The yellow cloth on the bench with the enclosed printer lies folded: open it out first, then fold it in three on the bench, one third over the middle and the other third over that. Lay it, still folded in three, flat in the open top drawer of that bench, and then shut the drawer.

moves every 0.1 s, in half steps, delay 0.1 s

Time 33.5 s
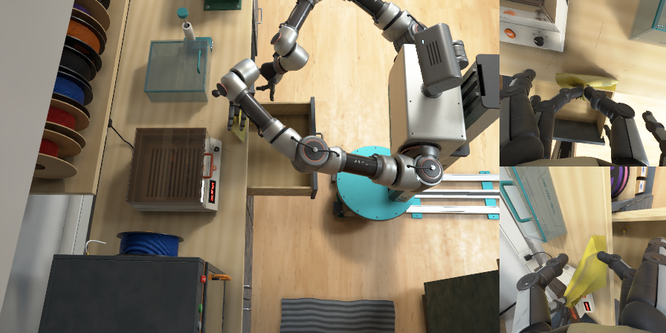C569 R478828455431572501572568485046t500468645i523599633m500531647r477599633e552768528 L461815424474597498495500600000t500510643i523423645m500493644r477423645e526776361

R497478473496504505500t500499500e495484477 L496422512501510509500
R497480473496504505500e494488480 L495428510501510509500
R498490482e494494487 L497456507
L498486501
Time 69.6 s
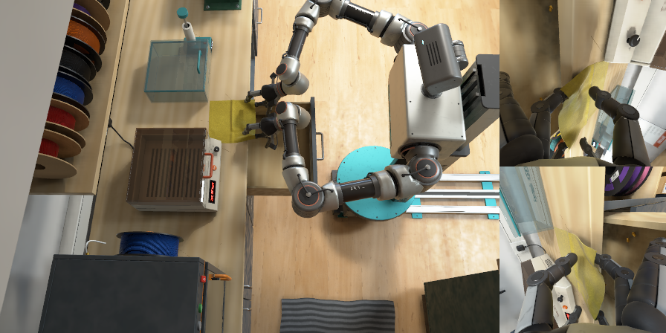C569 R474853450420560501560580499014t500483645i523600632m500515647r477603629e545794526 L473852413420560501440420501015t500517645i523398629m500485646r477397629e524802330

Lt500494498i500502502m500510497r500502502
Rt500502500i500503497m500498500 Lt500500501i500499500m500499501r500499499
Rt500503499i500503498m500495498r500499501 Lt500497499i500501501m500505498r500499500
Rt500508497i500501499m500486494r500497502 Lt500489496i500504503m500515493r500503503
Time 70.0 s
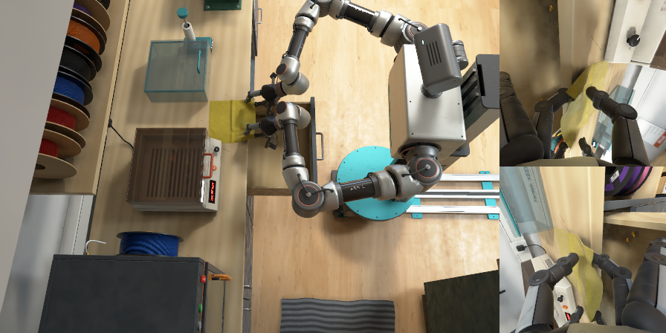C569 R474853450420560501560580499009t500485645i523600632m500512647r477603629e545794526 L473852413420560501440420501007t500515644i523397629m500490645r477398630e524802330

Rt500502500i500503497m500498499r500499500 Lt500497501i500500499m500500502r500500499
Rt500509496i500500499m500487494r500499501 Lt500492497i500499499m500510496r500501500
Rt500499502i500502498m500504503r500502498 Lt500482491i500499499m500525486r500504503
Rt500504499i500500501m500495499r500500501 Lt500477487i500503502m500532478r500506505
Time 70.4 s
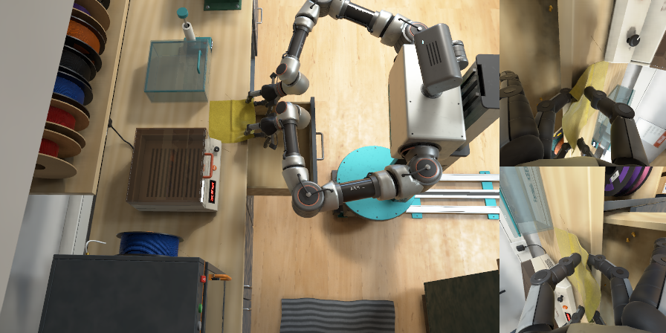C569 R474853450420560501560580499000t500489644i523601630m500506644r477602629e545794526 L473852413420560501440420501000t500510644i523402634m500494644r477400631e524802330

Rt500512495i500497503m500483492r500496503 Lt500482491i500505504m500526485r500506505
Rt500521489i500494505m500471482r500495504 Lt500480490i500504503m500528483r500506505
Rt500528483i500492507m500462471r500494505 Lt500473484i500502502m500537473r500507504
Rt500529482i500494505m500461470r500494505 Lt500472483i500502501m500538471r500507504
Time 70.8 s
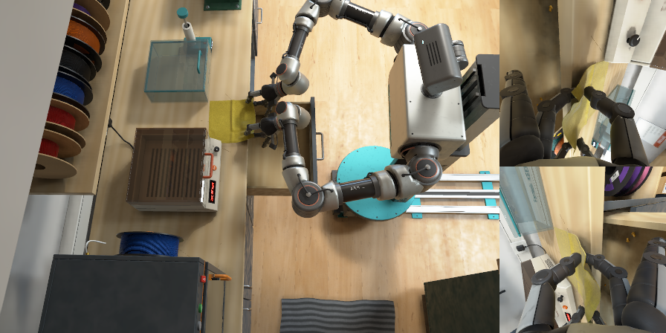C569 R474853450420560501560580499000t500491644i523594636m500505644r477597634e545794526 L473852413420560501440420501000t500510644i523408638m500495644r477407637e524802330

Ri500496503m500461470r500494505 Li500502501r500507504
R500500500i500496503r500494504 Lt500472482i500501501r500507504
hold
Rr500497502 Lr500506503
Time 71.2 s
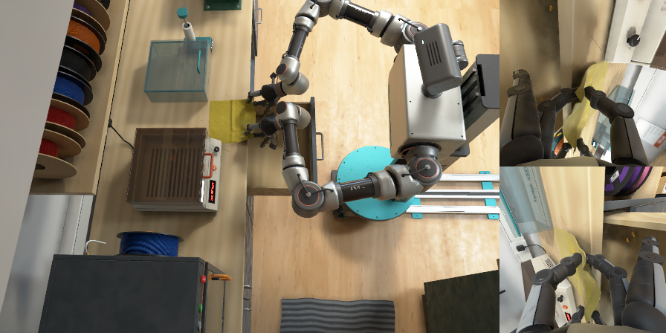C569 R474853450420560501560580499000t500491644i523590639m500505644r477590639e545794526 L473852413420560501440420501000t500510644i523413642m500495644r477416642e524802330

Rr500496503 Lr500506503
Rr500495503 Lm500538471
Rr500498501 Li500499499
Rr500501499 Lr500502501
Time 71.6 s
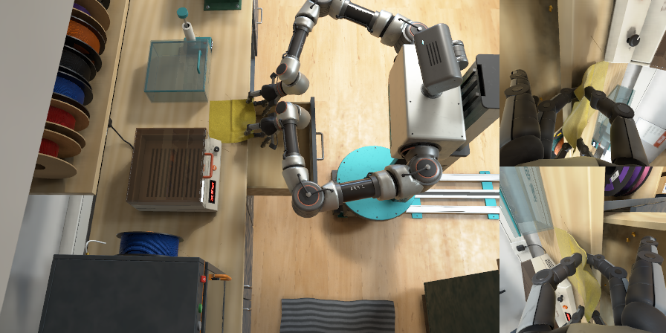C569 R474853450420560501560580499000t500491644i523590640m500505644r477585642e545794526 L473852413420560501440420501000t500510644i523412641m500495644r477421644e524802330

Rr500499500
Rr500497501
Rr500496502
Rr500496502
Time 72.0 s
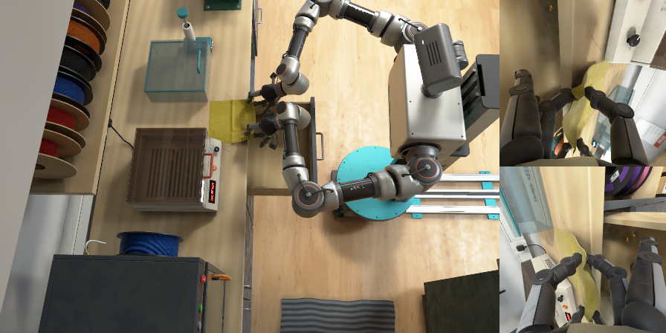C569 R474853450420560501560580499000t500491644i523590640m500505644r477584643e545794526 L473852413420560501440420501000t500510644i523416643m500495644r477422645e524802330

Rr500495502
hold
Rr500497501
Rr500498501
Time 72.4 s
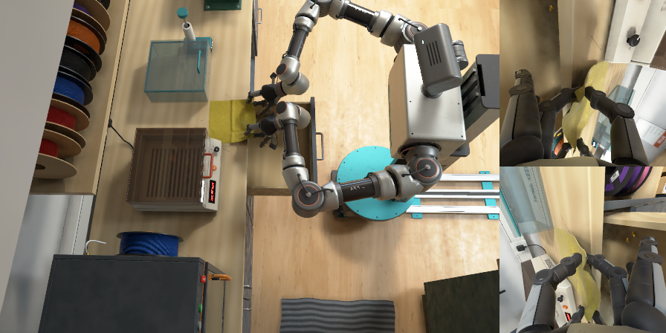C569 R474853450420560501560580499000t500491644i523590640m500505644r477578645e545794526 L473852413420560501440420501000t500510644i523416643m500495644r477422645e524802330

hold
hold
hold
hold
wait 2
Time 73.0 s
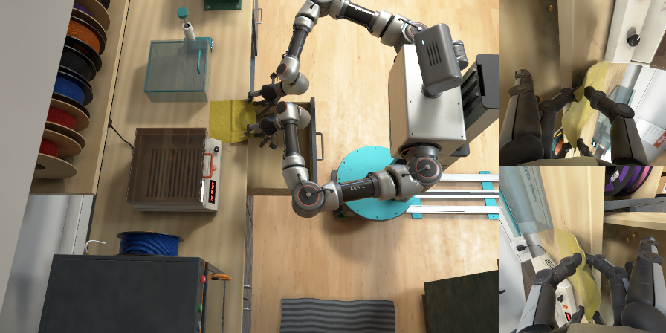C569 R474853450420560501560580499000t500491644i523590640m500505644r477577645e545794526 L473852413420560501440420501000t500510644i523416643m500495644r477422645e524802330

hold
hold
hold
hold
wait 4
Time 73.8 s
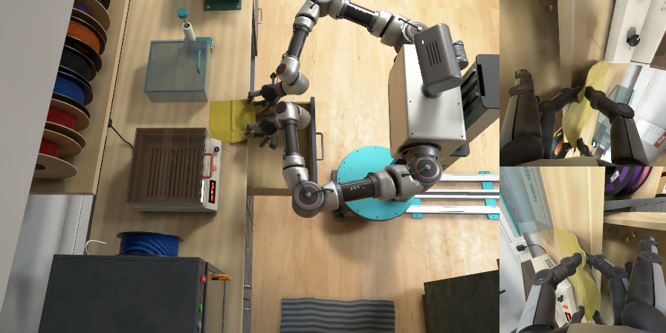C569 R474853450420560501560580499000t500491644i523590640m500505644r477577645e545794526 L473852413420560501440420501000t500510643i523416643m500496643r477422645e524802330

hold
hold
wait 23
R504468509501502476500 L505470497500500474500
R508432516500502452500 L510436493499500451500
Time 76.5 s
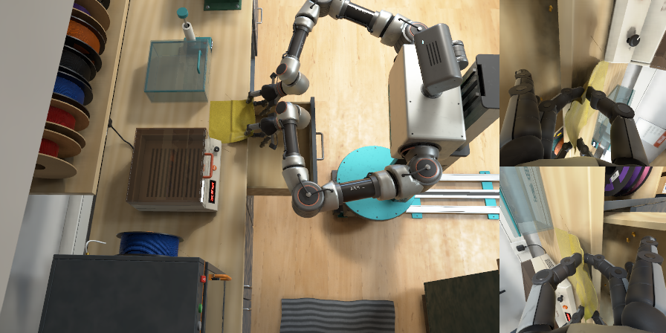C569 R474851451424565502565576499000t500491644i523590640m500505644r477577645e545791527 L474850413425566500434425501000t500510643i523416643m500496643r477422645e524800330

R508408512498500449500i500499500 L511414495500500448500
R507402507497498454500 L509406496499500455500
R505396504499498462500 L506400498500502464500
R504392502501500468500i500496502 L502396499501500468500
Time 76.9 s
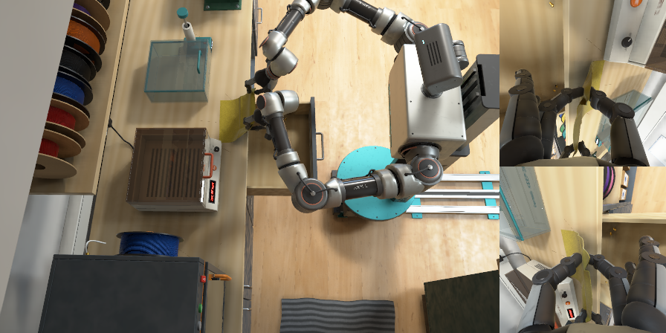C569 R477830453450586501586550498000t500491644i523588640m500505644r477577645e546781525 L476830412450587501413450502000t500511644i523416643m500496644r477422645e525790332

R504390499499500469500i500494503 L503394498500500471500
R506400501499500472500i500494504 L504404499499500472500
R507448503499500472500i500495503m500460469 L507450500500500474500
R506500501500500474500i500496502 L506502501500500474500
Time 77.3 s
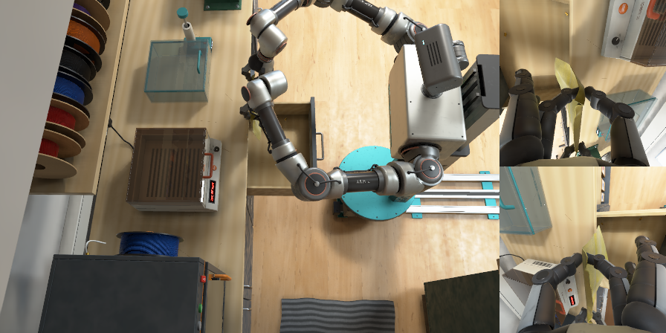C569 R479811453469595500595531498000t500491643i523583644m500506645r477577645e545773518 L478812412470595501405470502000t500510644i523416643m500496644r477422645e525781338

R486536500501500480500i500499500 L484538498499500479500
R462550501500500486500 L463552498498500487500
R443550504501500490500i500499500 L444552498500498493500
R432546501i500498501 L432548501499500496500t500471482
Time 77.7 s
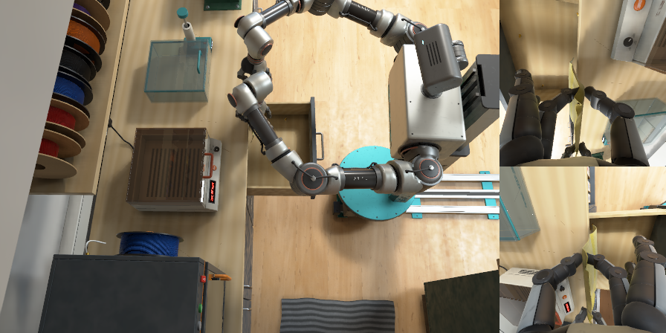C569 R472820453482598500598518498000t500492643i523581644m500505645r477577645e541778511 L472821412482598500402482501000t500511644i523416643m500496643r477422645e524786343

R426544500i500497501 L426546500500500500500
R425544501501502504500 L425546499501500504500
R426546503502502506500 L425544499500500507500
R427544502501500509500 L428544499500500507500
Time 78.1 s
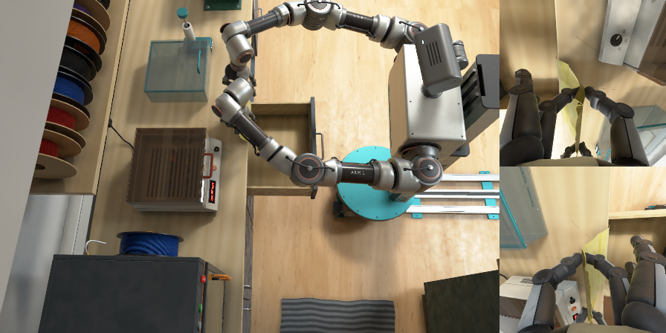C569 R456830453482598500598518498000t500492643i523578645m500505645r477577645e536784499 L456831412482598500402482502000t500510644i523416643m500496644r477422645e523789353

R435544502500500512500 L436544501499500510500
R442546502500500514500 L445546500500500514500
R446548502502500518500 L448546498499498517500
R453546502502500518500 L454546499499498517500
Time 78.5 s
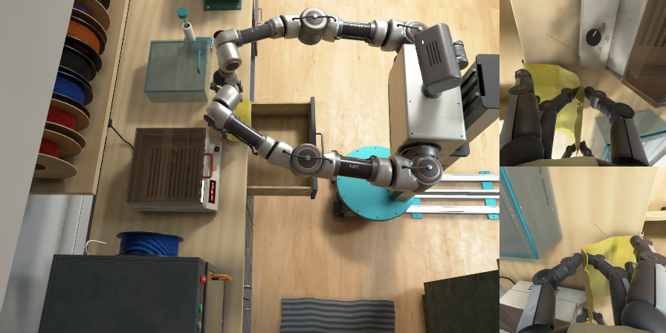C569 R443840454473596500596527498000t500492643i523578645m500505645r477577645e534791489 L444840412475597500403475502000t500510644i523416643m500496644r477422645e523793361

R475536502501500509500 L476538499500500507500
R501526502501500497500 L497526499501500497500
R523514502498500487500 L521516499500500488500
R538508499500500481500 L535510499499500484500
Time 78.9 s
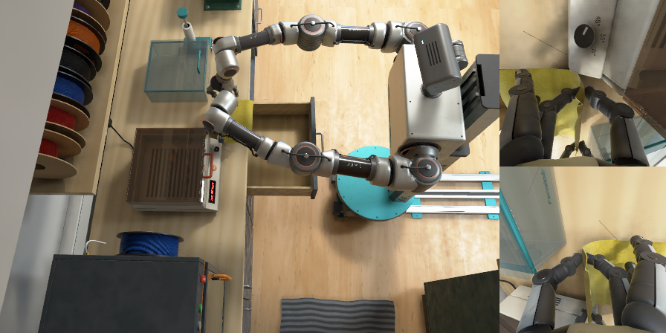C569 R443846454475597500597525498000t500492643i523578645m500506645r477577645e533794487 L442847413476597500403476501000t500511644i523416643m500496644r477422645e523796363

R538510499500500481500 L535512499499500484500
R532516501499500484500 L529518498500500486500
R529522500500500486500 L525520498500500486500
R529522500501500487500 L525520498498500487500m500536472
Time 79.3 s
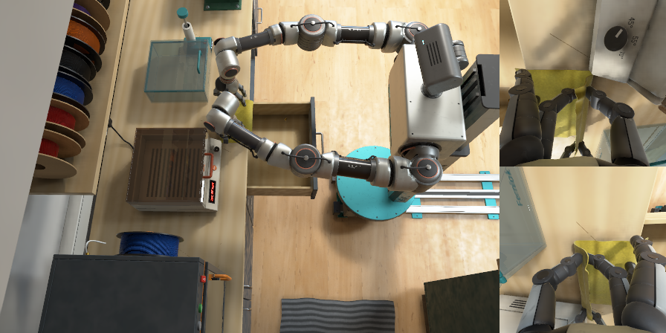C569 R450850453487599500599513498000t500492643i523578645m500506645r477577645e533795489 L449850412487599500401487502000t500511644i523416643m500497643r477422645e523798362

R524516501501500490500 L523518499500500488500
R520512501499500491500m500461469r500501500 L518514498499500491500m500536473
R513508501t500521488i500507497m500469479r500507497 L511508498t500477487m500528482r500494497
R507504500501500497500t500506497i500517491m500489494r500514492 L506504498501500497500t500492496i500489493m500508496r500486492
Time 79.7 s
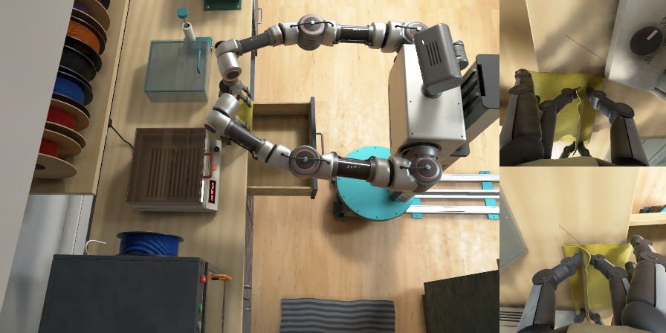C569 R455853453493600500600507499000t500492643i523579645m500506645r477579645e533797491 L454853412493600500400493502000t500511644i523416643m500497643r477422645e523800361

Rt500495501i500518489m500505501r500518488 Lt500502500i500483487m500493503r500479487
R503500501501500497500t500494502i500517488m500507502r500516490 L502500499t500504501m500490504r500485490
R504500502t500491502i500511491m500510501r500514490 L503500501499500498500t500506501i500489491m500487504r500490493
R504500499t500494501m500506501 L506500501t500504501i500494495m500492502r500493495
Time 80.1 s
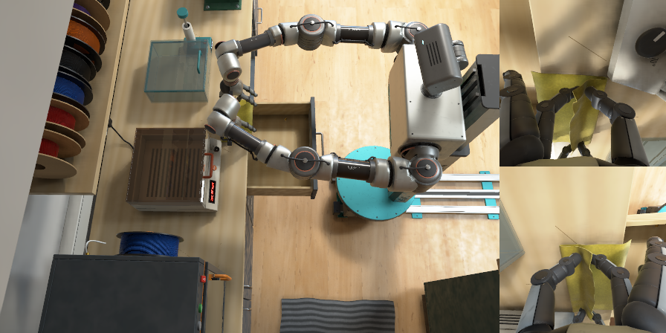C569 R455853454494600500600506499007t500487645i523599632m500512647r477599632e533797491 L454853412495600500400495502008t500514645i523404635m500488647r477403633e523800361

R506500498499500498500t500494500m500506500 L507500500t500506500i500494495m500494500
R509500499t500498500m500502500 L509500499501500497500t500502500m500499500
R516500499499500496500t500493500i500501499m500507500 L514500500501500494500t500507500m500494500r500499499
R522502500501500494500t500497500m500502500 L520500501501500494500t500502500m500498500
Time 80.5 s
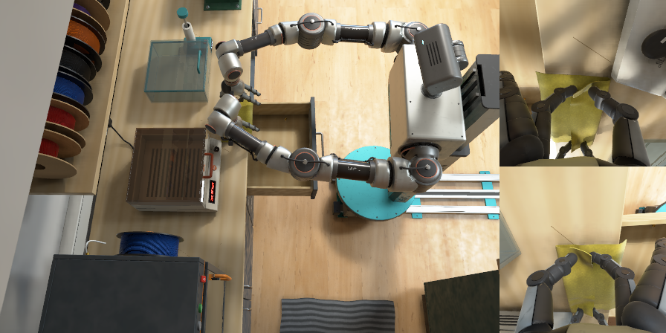C569 R458853453496600500600504498018t500482645i523602629m500517647r477603629e533797493 L456853412497600500400497502018t500518645i523399630m500483647r477398629e522801360

R524502501499500496500t500493500m500507500 L526502500499500496500t500507500i500499499m500493500
R528500499499500496500t500498500m500502500 L531502499t500502500i500499499m500499500
R532498498500500500500t500495500m500505500 L534500502t500506500m500495500
R534496497500500507500t500498500m500502500 L539496501501500504500t500502500m500499500
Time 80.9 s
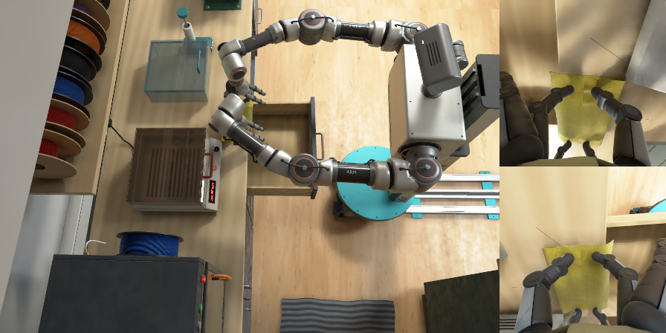C569 R464853453497600500600503498027t500477645i523603629m500522647r477603629e535797499 L463853412498600500400498502027t500523645i523399630m500479647r477399631e522802353

R539488494499500524500t500495500m500504500 L544488505499500524500t500505500m500495500
R547482491501500542500t500498500m500502500 L549482506499500543500t500501500m500498500
R553482490500500552500t500496500m500503500 L552480507502500554500t500504500m500496500
R552486488500500555500t500498500 L550484508503500556500t500502500m500499500
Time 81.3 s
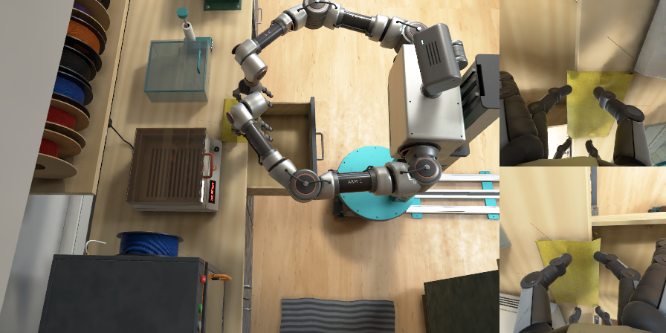C569 R473850452469595501595531498034t500473645i523603629m500525647r477603629e540792517 L472850413469595500405469501034t500526645i523399630m500475647r477399631e523801337

R541498490499500558500t500497500m500503500 L542498506501502557500t500503500m500497500
R533510495499500558500 L533510503499500558500m500499500
R529516498501498557500t500498500m500502500e514496525 L529516500499500558500t500503500m500497500
R527516497502500554500t500498500 L526514500500500552500
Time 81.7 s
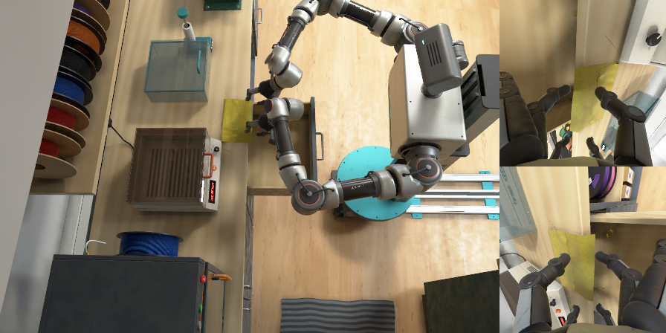C569 R480851450431573501573569499040t500471645i523603629m500528647r477603629e545790527 L479851414431573500427431501039t500529645i523399630m500473647r477399631e524799331

R517508496500500533500 L517508501502500532500
L506504501500500512500
hold
R498502501500500500500
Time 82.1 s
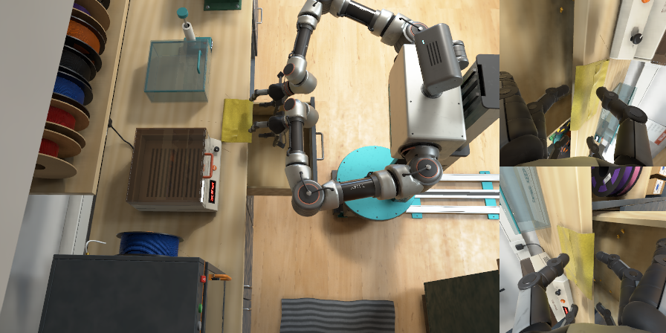C569 R481851450421562501562579499041t500469645i523603629m500529647r477603629e545791527 L481851414421562501438421501042t500531645i523399630m500471647r477399631e524800331

hold
hold
R496520501501500509500m500501500 L491518501500500507500t500499500
R488540500500500519500t500499500 L483538499500500514500m500501500
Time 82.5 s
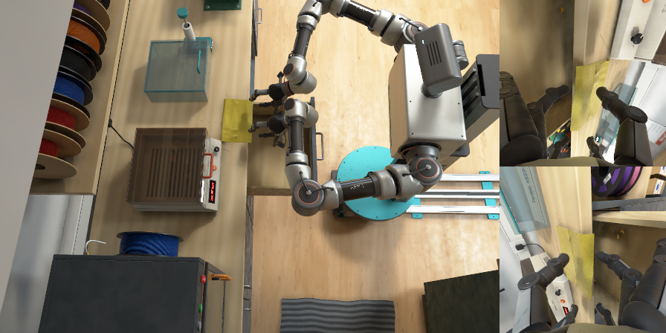C569 R481853450419559501559581499042t500469645i523603629m500529647r477603629e545793527 L481853414420560501440420501042t500531645i523399630m500471647r477399631e524801332

R486546500500500519500 L479540497500500514500
R483538499500500514500m500501500 L477530498500500512500m500502499
R478524500499500510500e492514488 L477516498t500498500
R474512500e493504490 L480504499t500497500m500503500
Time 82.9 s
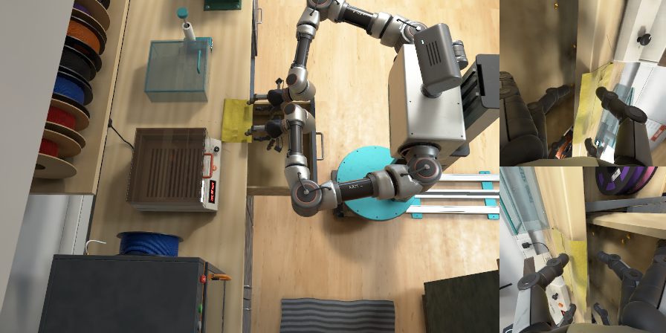C569 R477861450413550501550587499043t500469645i523603629m500530647r477603629e544799525 L475859414415553501447415501039t500530645i523399630m500473647r477399631e524806332

R476504499 L483496499t500494498i500499499m500509498r500499499
R481502500t500501500m500499500 L486490500501500497500t500497500m500502500
R491496501 L493482500501500494500t500495499m500506499
R500492500t500503500m500497500 L498476501500500493500t500487496i500501501m500517494r500501501
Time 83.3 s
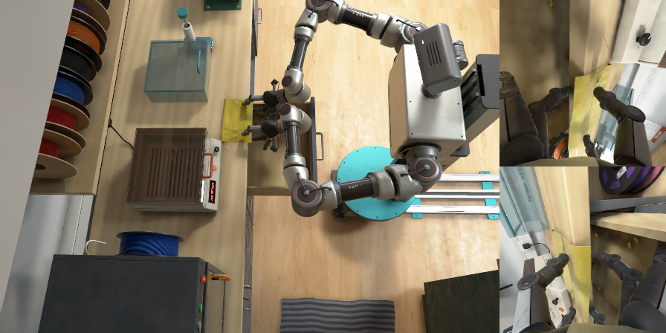C569 R473861450413550501550587499043t500469645i523603629m500529647r477603629e543800524 L473857414417555501445417500030t500526645i523399631m500478646r477400631e524805332

R504488502501500494500t500507498i500498502m500490497r500499501 L500476500500502493500t500497500i500498498m500502500r500498498
R506488501500500488500t500502500i500500501m500498500r500499500 L500482500500500493500t500492498i500500499m500510497r500499499
R506490498499500484500t500505499m500493499 L500486500498500494500t500502502i500497498m500494503r500497497
R504490499501500483500t500513497i500495504m500482495r500497502 L498486501498500494500t500498500i500498498m500504500r500498498
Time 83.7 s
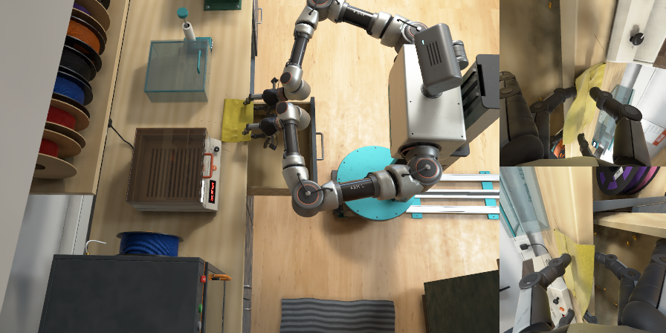C569 R474859450417556501556583499034t500473644i523603629m500524646r477600632e544797525 L473853414419559501441419501014t500518643i523401633m500487644r477401632e524802331

R503492501500500488500t500504501i500499500m500497501r500503498 L494490499500500493500t500489497i500500499m500516494r500501500
Rt500506499i500501499m500493499r500503497 L493496500500500493500t500498501i500498498m500499502r500497497
R500500500t500513496i500502498m500483494r500502498 L491498501501500494500t500496499i500499500m500504499r500497497
Rt500502501i500505495m500500502r500504496 L491498501501500494500t500504502i500497498m500493504r500494495
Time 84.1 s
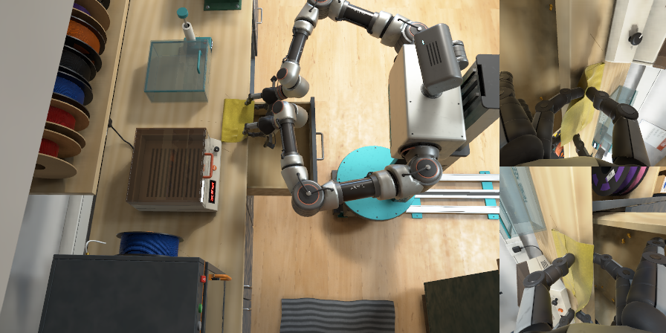C569 R474858450420560501560580499013t500481643i523598634m500512644r477597634e544796525 L471852414422563501437422501006t500515643i523398630m500490644r477403634e524801331

Rt500502500m500499500 L496500501t500499500m500503500r500495496
Rt500509498i500503497m500489496r500503497 L503504501t500488495i500503502m500519491r500498498
Rt500522490i500499500m500469481r500501500 L506506498t500476487i500506505m500535477r500503503
Rt500524487i500495504m500467478r500496503 L506506498t500472484i500506505m500536472r500506505
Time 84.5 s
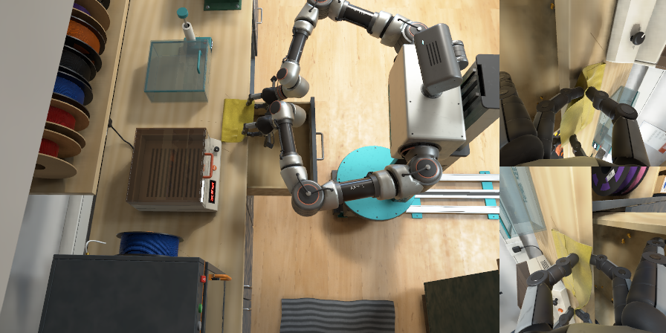C569 R475858450420560501560580499000t500488643i523596635m500504642r477596635e544796525 L471852414423564501436423501000t500512642i523400632m500496643r477400632e524801331

Rt500501500i500506494m500499501r500506495 L504506499i500506505m500535474r500506505
Rt500512495i500506495m500483492r500503498 L503506501i500506505r500506505
Rt500523488i500503497m500469479r500499500 L503504501i500507505r500507505
Rt500527484i500498501m500465473r500495504 Li500507505
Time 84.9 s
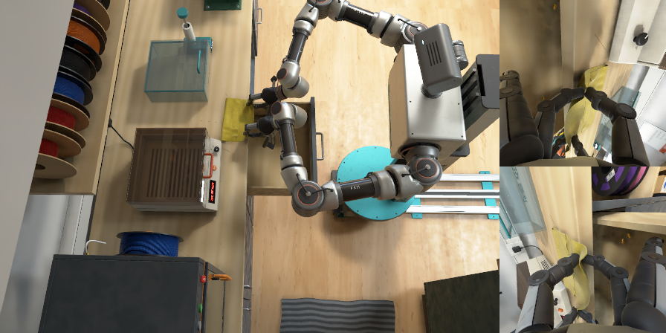C569 R475858450420560501560580499000t500488643i523594636m500504643r477596634e544796525 L472854414423564501436423501000t500511642i523408638m500496643r477409639e524802331

Rt500526485i500496503m500466475r500494505 Li500504503
Rt500526485i500497502r500493505 Li500504503
Rm500465474 Li500502501
Rt500527484r500496503 Li500501500
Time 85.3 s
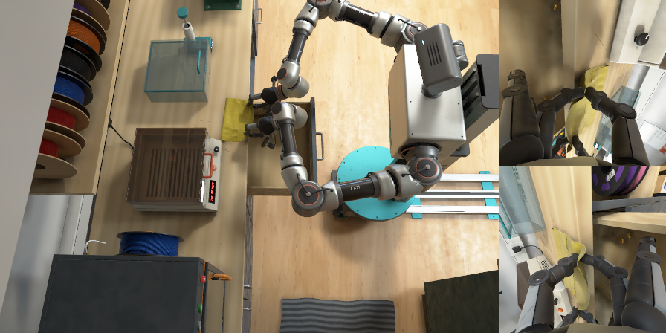C569 R475858450420560501560580499000t500488643i523588641m500504643r477588641e544796525 L472854414423564501436423501000t500511642i523412641m500496643r477414642e524802331

Ri500501499 Li500499499
Li500502501
Li500504502
hold
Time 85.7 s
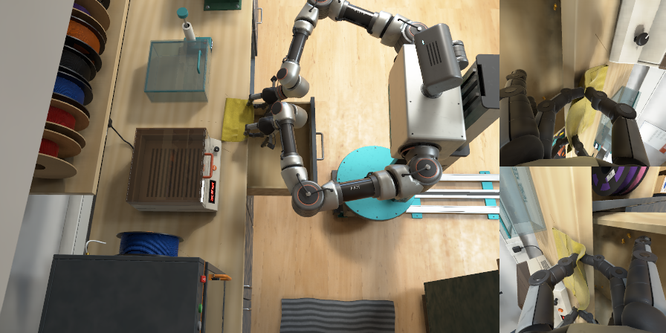C569 R475858450420560501560580499000t500488643i523584643m500504643r477589640e544796525 L472854414423564501436423501000t500511642i523414642m500496643r477414642e524802331

Li500504502
Li500504502
hold
Li500503501
R498502501 Li500502501
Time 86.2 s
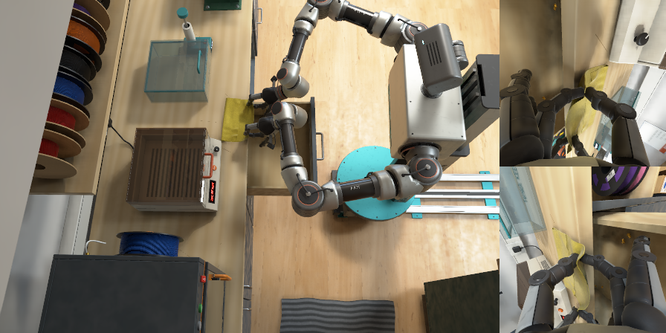C569 R475858450420560501560580499000t500488643i523584643m500504643r477589640e544796525 L472854414423564501436423501000t500511642i523419644m500496643r477414642e524802331

Li500502501
Li500502501
hold
hold
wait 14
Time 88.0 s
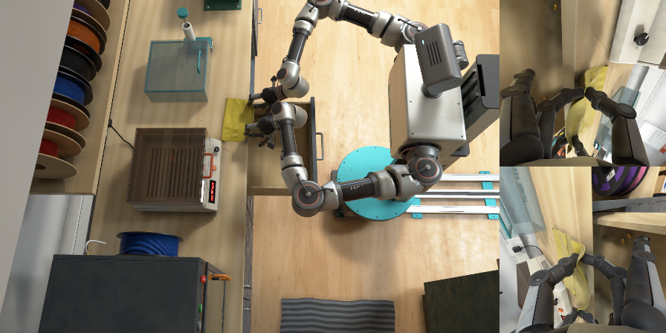C569 R475858450420560501560580499000t500488643i523584643m500504643r477589640e544796525 L472854414423564501436423501000t500511642i523422645m500496643r477414642e524802331

hold
Lr500498498
hold
hold
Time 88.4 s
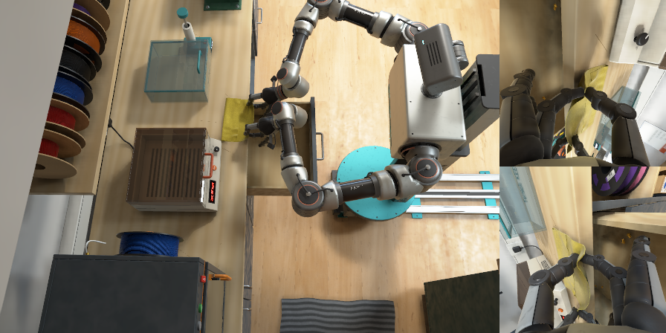C569 R475858450420560501560580499000t500488643i523584643m500504643r477589640e544796525 L472854414423564501436423501000t500511642i523422645m500496643r477416643e524802331

hold
hold
hold
hold
hold
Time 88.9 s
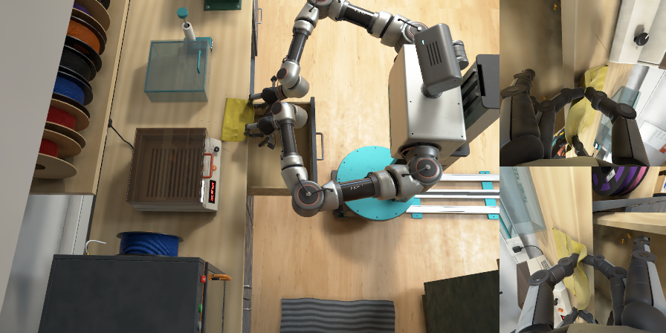C569 R475858450420560501560580499000t500488643i523584643m500504643r477589640e544796525 L472854414423564501436423501000t500511642i523422645m500496643r477417643e524802331

hold
hold
hold
hold
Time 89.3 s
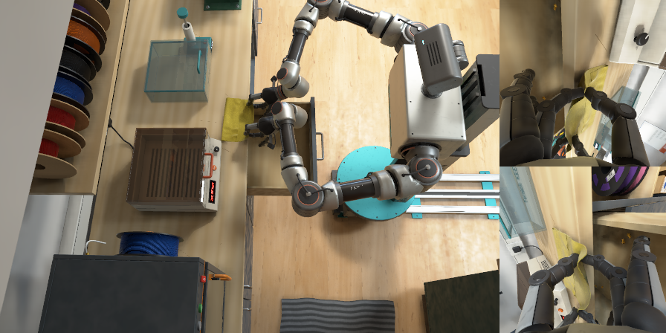C569 R475858450420560501560580499000t500488643i523584643m500504643r477589640e544796525 L472854414423564501436423501000t500511642i523422645m500496643r477417643e524802331

hold
hold
hold
hold
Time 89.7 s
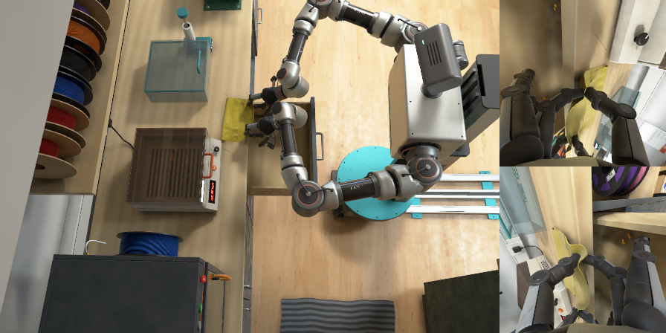C569 R474858450420560501560580499000t500489643i523584643m500504643r477589640e544796525 L472854414423564501436423501000t500511642i523422645m500496643r477417643e524802331

Rm500464473
hold
hold
Rt500526485m500466475
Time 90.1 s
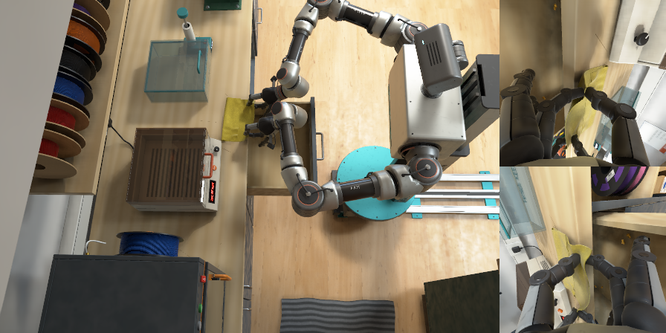C569 R474858450420560501560580499000t500488643i523584643m500503643r477589640e544796525 L472854414423564501436423501000t500511642i523422645m500496643r477417643e524802331

Rm500466474
R498502501t500527484m500465473
hold
hold
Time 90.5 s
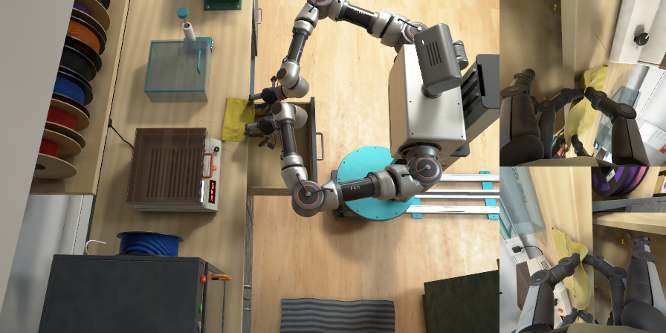C569 R474858450420560501560580499000t500489643i523584643m500503643r477589640e544796525 L472854414423564501436423501000t500511642i523422645m500496643r477417643e524802331

Rt500523487m500468478
Ri500505496m500469479
Rt500519490i500506496m500474483r500501499
Rt500516493i500507495m500478488r500502498
Rt500512495i500508495m500483491r500504497
Rt500508497i500508494m500489495r500506496
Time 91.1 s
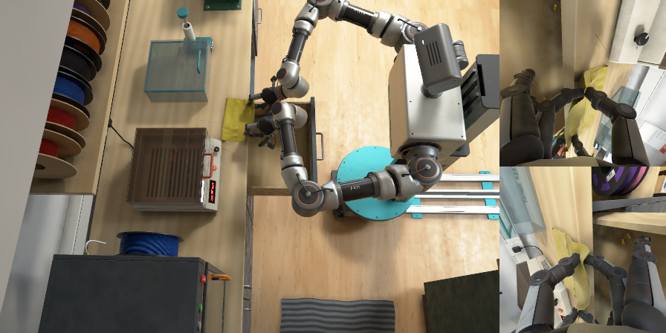C569 R474858450420560501560580499000t500489643i523586642m500504644r477587641e544796525 L472854414423564501436423501000t500511642i523422645m500496643r477417643e524802331

Rt500505499i500509494m500494498r500508494
Rt500502500i500508494m500498500r500508494
Rr500507495
Rt500503499i500506495m500497499
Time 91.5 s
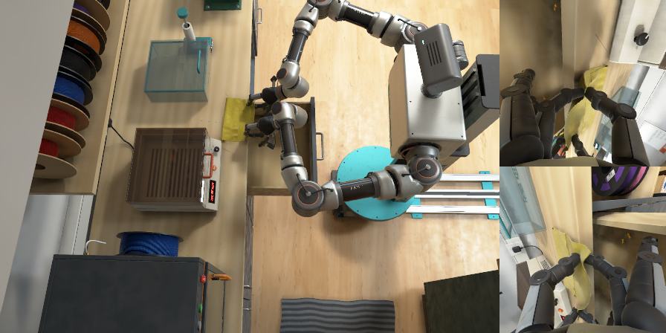C569 R474858450420560501560580499000t500488644i523593637m500505645r477592638e544796525 L472854414423564501436423501000t500511642i523422645m500496643r477417643e524802331

Rt500504499r500505496
hold
Ri500504496m500496499r500502498
R500502500r500501499 L507506500499500503500
